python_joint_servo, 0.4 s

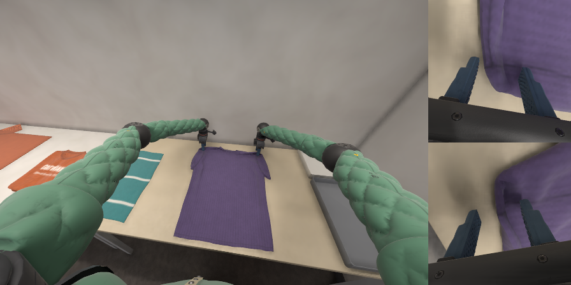R joints 71 22 -95 49 -94 73 -62, 981 -218 33, -8 0 -100, -100 0 8, 50. L joints 73 21 -101 49 91 -70 -61, 979 205 35, -8 0 -100, -100 1 8, 50. Torso joints 855. Base. Camera 155 11 822, 74 10 -66, 13 -99 0
right.servo_j([1.236, 0.381, -1.653, 0.847, -1.640, 1.267, -1.086])
right.gripper.move(0.050)
left.servo_j([1.281, 0.368, -1.761, 0.859, 1.588, -1.228, -1.069])
left.gripper.move(0.050)
torso.move(0.855)
base.move(0.000, 0.000, 0.000)

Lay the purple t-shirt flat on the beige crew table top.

right.servo_j([1.257, 0.410, -1.655, 0.909, -1.658, 1.254, -1.050])
right.gripper.move(0.054)
left.servo_j([1.302, 0.396, -1.757, 0.920, 1.561, -1.215, -1.031])
left.gripper.move(0.054)
